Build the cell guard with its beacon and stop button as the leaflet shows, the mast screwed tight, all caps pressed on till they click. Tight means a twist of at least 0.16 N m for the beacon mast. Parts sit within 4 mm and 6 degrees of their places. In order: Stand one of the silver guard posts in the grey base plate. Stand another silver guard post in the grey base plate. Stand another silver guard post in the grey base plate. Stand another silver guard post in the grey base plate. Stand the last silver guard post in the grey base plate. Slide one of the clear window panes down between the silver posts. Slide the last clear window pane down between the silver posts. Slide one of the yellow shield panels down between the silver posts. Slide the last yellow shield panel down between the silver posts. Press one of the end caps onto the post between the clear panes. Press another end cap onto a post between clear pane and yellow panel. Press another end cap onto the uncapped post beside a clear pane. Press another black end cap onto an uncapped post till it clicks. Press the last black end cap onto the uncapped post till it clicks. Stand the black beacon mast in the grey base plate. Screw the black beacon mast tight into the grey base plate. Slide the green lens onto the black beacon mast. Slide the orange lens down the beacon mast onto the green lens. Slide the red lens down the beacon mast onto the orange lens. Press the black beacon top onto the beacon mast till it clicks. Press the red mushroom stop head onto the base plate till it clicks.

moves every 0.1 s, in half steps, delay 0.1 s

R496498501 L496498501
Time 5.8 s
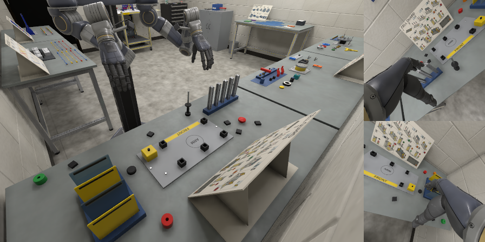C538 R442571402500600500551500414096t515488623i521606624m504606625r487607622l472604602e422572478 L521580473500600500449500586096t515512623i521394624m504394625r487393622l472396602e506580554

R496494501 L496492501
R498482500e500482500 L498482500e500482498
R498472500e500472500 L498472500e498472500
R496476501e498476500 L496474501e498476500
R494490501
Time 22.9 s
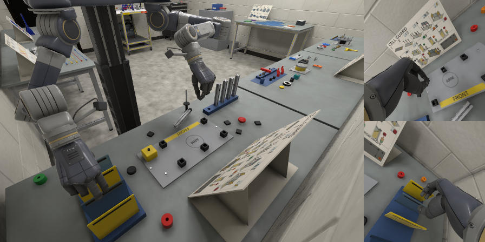C538 R445602311500600500564500424027t515526624i524568626m506567625r490540566l478539560e370584372 L517588399500600500435500576000t516459622i517449623m507456566r490458558l478459553e545540486

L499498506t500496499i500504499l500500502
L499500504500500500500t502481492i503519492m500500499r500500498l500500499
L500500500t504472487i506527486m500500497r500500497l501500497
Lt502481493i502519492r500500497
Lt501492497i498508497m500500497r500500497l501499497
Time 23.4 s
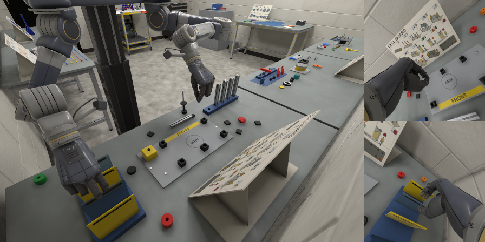C538 R445601311500600500564500424027t515526624i524568626m506567625r490540566l478539560e370584372 L517588398500600500435500576000t515456623i521449625m507456572r490460564l479461558e545540484

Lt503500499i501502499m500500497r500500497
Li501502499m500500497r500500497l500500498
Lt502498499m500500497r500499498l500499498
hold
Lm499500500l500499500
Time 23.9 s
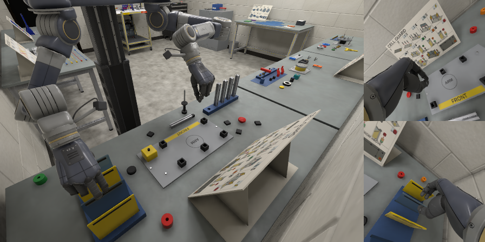C538 R445601311500600500565500424027t515526624i524568626m506567625r490540566l478539560e370584372 L517588398500600500435500576000t514459623i517448625m507456567r490460560l479460554e545540484

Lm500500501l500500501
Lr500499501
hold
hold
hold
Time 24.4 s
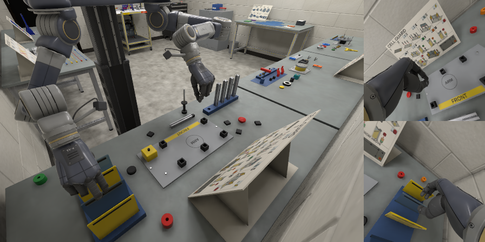C538 R445602311500600500565500424027t515526624i524568626m506567625r490540566l478539560e370584372 L517588398500600500435500576000t514459623i517448625m507456568r490458560l479459554e545540484

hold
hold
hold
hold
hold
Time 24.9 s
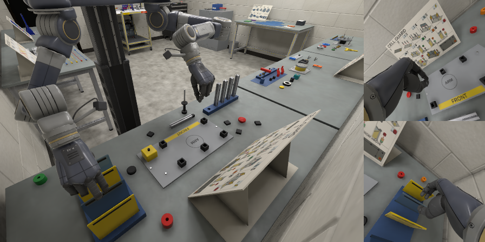C538 R445602311500600500565500424027t515526624i524568626m506567625r490540566l478539560e370584372 L517588398500600500435500576000t514459623i517448625m507456568r490458560l479459554e545540484

hold
R507490519500492500500t500497500i500502499m500503500 L506486517
R516484539498482500500t500493500i500506499m500507500 L515476536t501502500i500498501m500500502r499501501l500501501
R524486558499472502500i500506500 L529476559t501513501i499487502m500500504r499500502l500500502
R529490569499462502500 L537482577t501522501i499479501m500500506r500499503l500500502e491490601
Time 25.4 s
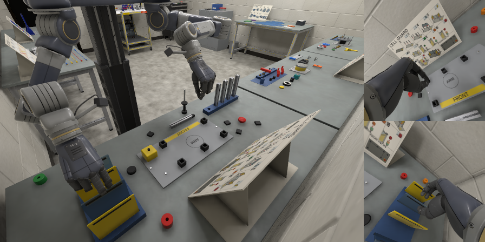C538 R447600315500600500569500428032t515523624i524570625m506570625r490540566l478539560e370584372 L518586402501600500435500576000t514459623i517447626m507456568r490459561l479460555e545539488

R533496576497454503500 L545490594t500520500i498481499r500499503l500500502e477490627
R533500576497450503500 L552496605r500500502l500500502e456496642
R530502575496446501500 L555500608t500504500e435502647
R529504571496446501500 L552504607i500499500r500501501l500500501e418504637
R528506567496448501500 L549510603500498500500e408506621
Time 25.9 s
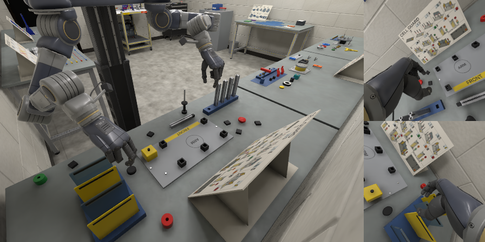C538 R456599335498600496593500464040t515519624i524574625m506574625r490540566l478539560e370585373 L531583427500600500435501576026t514482624i515425626m507456574r490458564l478460558e535538524

R526506566498448500500 L546514598i500501500r500501501e405502601
R525506562498446499500 L543518584t501499500r500501501l501501501e414500578
R524506558496448499500 L536518572
R520506551496454499500 L525518554
R517506543498460499500 L517518535e476452520
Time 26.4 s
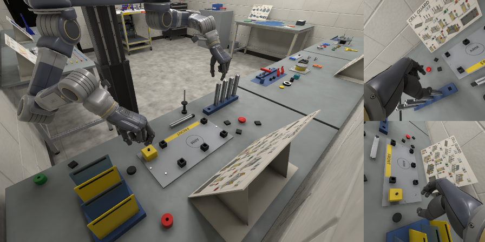C538 R464601352501600491599500514040t515519624i524574625m506574625r490540566l478539560e373584371 L544587452500600499435501576026t515481624i515425626m507456574r490460566l479461559e511539549

R516506541500462498500e511490487 L512518526e498386507
R517506547498458499500 L509516522e500406498
R521508555498450499500 L503516514e500458498
R522510558497448497500 L500510508e500494498
R522508556497448497500 L499504504e501502498
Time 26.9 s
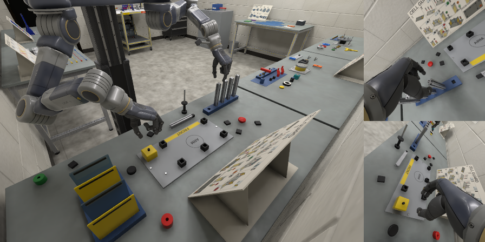C538 R469603365506599490584500554040t515519624i524574625m506574625r490540566l478539560e377582367 L548593459500600500435500576025t515481624i515425626m507456574r490460566l479461559e508522552

R520510557497448497500
R521510555497448497500
R522510556499446496500
R522512556499446496500
R522514556499448494500
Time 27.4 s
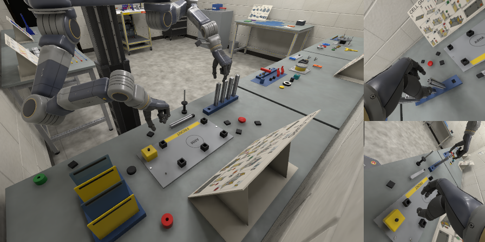C538 R476606381514599492547500588040t515519624i524574625m506574625r490540566l478539560e388579363 L548593459500600500435500576025t515481624i515425626m507456574r490460566l479461559e507522552

R522514558499448494500 L498498500
R525514560499448496500e560482494
R525516560501448496500e565480497
R525518560501448496500
R525522562501448494500
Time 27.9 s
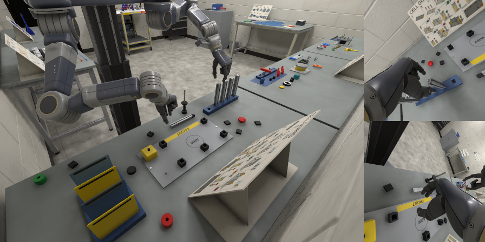C538 R484610397520598500498500600040t515519624i524574625m506574625r490540566l478539560e404575362 L548593459500600500435500576025t515481624i515425626m507456574r490460566l479461559e508522552

R528524563501450494500
R526526564501452496500
R525528560503456497500
R521532553501462498500
R516534541501470496500
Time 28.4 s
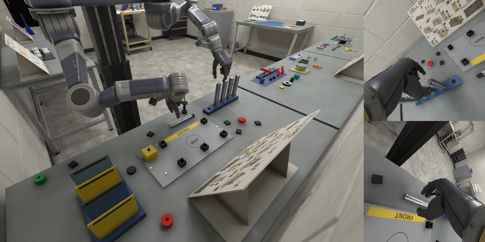C538 R492618415521597512453500588040t515519624i524574625m506574625r490540566l478539560e424572368 L548593459500600500435500576025t515481624i515425626m507456574r490460566l479461559e508522552

R512532532501478496500
R507528521501488498500e525496517
R502522510
R499512502
R498504500500500500500
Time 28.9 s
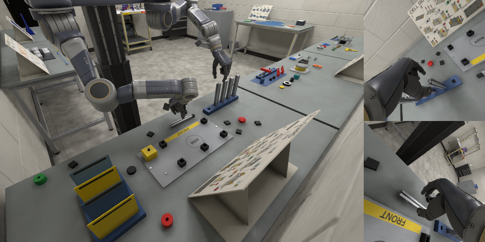C538 R496626423520597516438500578040t515519624i524574625m506574625r490540566l478539560e433571374 L548593459500600500435500576025t515481624i515425626m507456574r490460566l479461559e508522552

R498500500
R498500500
hold
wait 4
L496498499
hold
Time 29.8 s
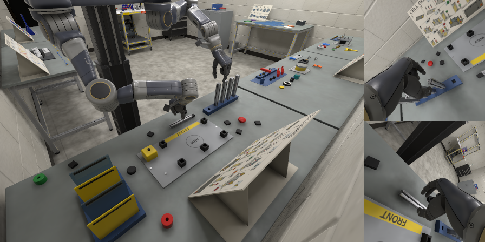C538 R496627423520597516438500578040t515519624i524574625m506574625r490540566l478539560e433572374 L548593459500600500435500576025t515481624i515425626m507456574r490460566l479461559e508522552

hold
R498500500t500501500i500499500
R496512499t500503500i500498500m500499500
R495524497t501516497i499492498m500493498r500500498l501500498
R495532497t500502500i500499500m500499500r500500499l501500500
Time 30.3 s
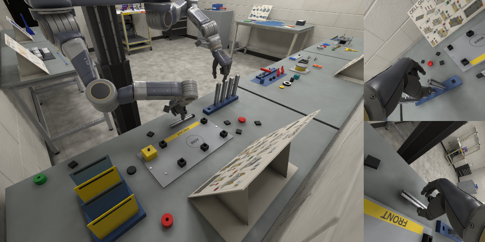C538 R495629423520597516438500578037t515522624i524573625m506573625r490540566l478539560e433572375 L548593459500600500435500576025t515481624i515425626m507456574r490460566l479461559e508522552

R496534499t501514497i499492499m500493499r500500498l500500499
R498530500t500495501i501501501m500500501r500500501l500500501
R498522500t501507499i500497499m500496499r500500499l500500499
R498512500t499492502i501503501m500502501r500500501l500500501
hold
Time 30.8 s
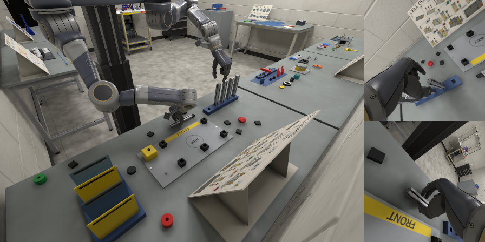C538 R495637422520597516438500578022t516531623i523567624m506568624r490540565l479539559e433575377 L548593459500600500435500576025t515481624i515425626m507456574r490460566l479461559e508522552

hold
Ri500501500
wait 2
R496500501t500506500i500495500m500495500
hold
Ri500495500m500495500
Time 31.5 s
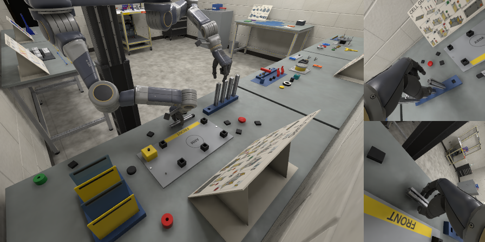C538 R495637423520597516438500578026t515527624i524567626m506567625r490540566l478539560e433575377 L548593459500600500435500576025t515481624i515425626m507456574r490460566l479461559e508522552

R498500500t500504500i500494500m500495500
Rt500504500i500495500m500495500
Rt500501500i500494500m501500500
Rt501508498i499496499m500497499
Rt503523491i498489496m499490495r500500498l501500498
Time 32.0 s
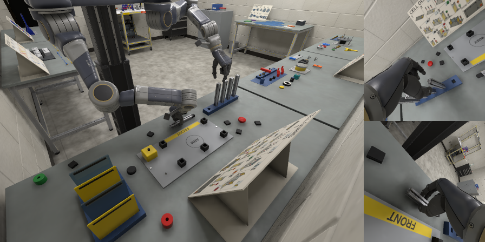C538 R495637423520597516438500578018t515530625i524561626m507563626r490540566l478539560e433575377 L548593459500600500435500576025t515481624i515425626m507456574r490460566l479461559e508522552

Rt505536483i497483492m499483492r500500497
R496498501t505538481i497481491m499482491r500500497l501500497
R496484501i496480491m499481490r500500497
R496470499r500500497l500500498
R498462499r500500497l500500498
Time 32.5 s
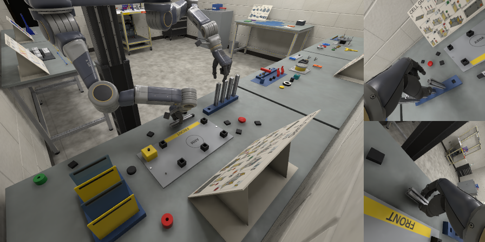C538 R495635423520597516438500578013t515533624i524561625m507562625r490540562l479539556e432575377 L548593459500600500435500576025t515481624i515425626m507456574r490460566l479461559e508522552

R498462500r500500497l500500498
R500466500505506503500e504488489
R501470496510514508500r500501497l500501498
R504468489515520513500
R507466486521526518500
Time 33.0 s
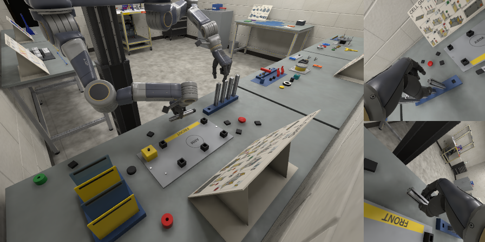C538 R496626422517596520444493582013t515533624i523561625m508562625r490540558l479540553e432572374 L548593459500600500435500576025t515481624i515425626m507456574r490460566l479461559e508522552

R508466482526532521500r499501499l500501498
R511466477528536522500
R512468472530540524500
R513470470533542527500r500502499
R515474468536546528500
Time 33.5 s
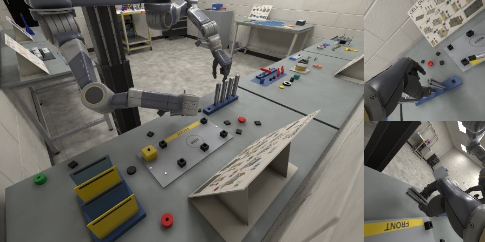C538 R499617416507591541478462590013t515533624i523561625m508562625r490541557l478541551e430574373 L548593459500600500435500576025t515481624i515425626m507456574r490460566l479461559e508522552

R514476466536548530500e479512497
R514478466538548530500e474514496
R514478466538550530500
R514482466538550530500
R514484466538550530500
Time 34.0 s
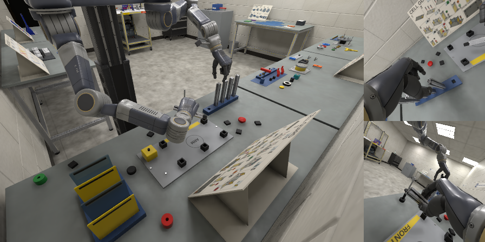C538 R504610408508573568532434567013t515533624i523561625m508562625r490543556l478541551e423579373 L548593459500600500435500576025t515481624i515425626m507456574r490460566l479461559e508522552

R512484466537550532500
R512484466538550532500
R512486466538550530500
R512488466538550530500e443534526
R512488466538550532500
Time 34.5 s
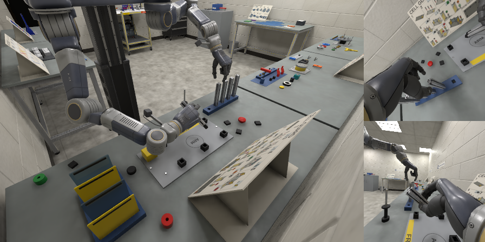C538 R509605399526550583574435516013t515533624i523561625m508562625r490543556l478541551e409589378 L548593459500600500435500576025t515481624i515425626m507456574r490460566l479461559e507522552

R512488466538550532500
R514488466538550530500
R516490463538550530500
R518492463537548532500
R518492463536548530500e471506509
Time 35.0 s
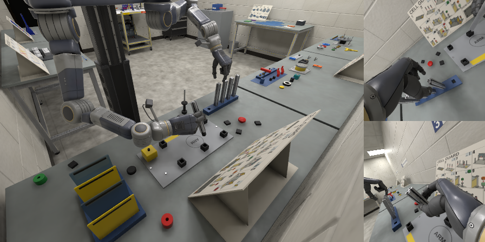C538 R515602388554531578583465457013t515533624i523561625m508562625r490543556l478541551e396597388 L548593459500600500435500576025t515481624i515425626m507456574r490460566l479461559e508522552

R517492461533544527500e477498491
R518494463530538524500
R515498468523530517500
R512504474515520511500
R508512484508510506500
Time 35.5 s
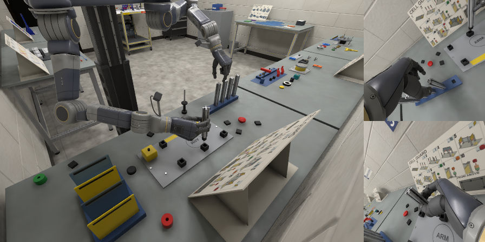C538 R521601378573526564566497425013t515533624i523561625m508562625r490543556l478541551e391597386 L548593459500600500435500576025t515481624i515425626m507456574r490460566l479461559e508522552

R504516491
R499512494
hold
R498500500
hold
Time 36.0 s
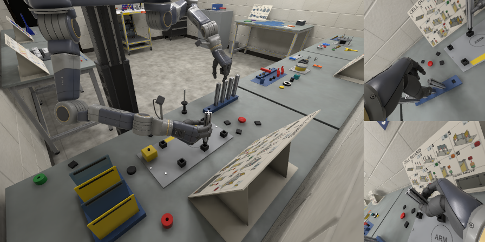C538 R522604376574526562564500424013t515533624i523561625m508562625r490543556l478541551e392596385 L548593459500600500435500576025t515481624i515425626m507456574r490460566l479461559e508522552

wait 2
R498500500
R499504502500502500500
R499508502500504502500
R499510502
R498510500
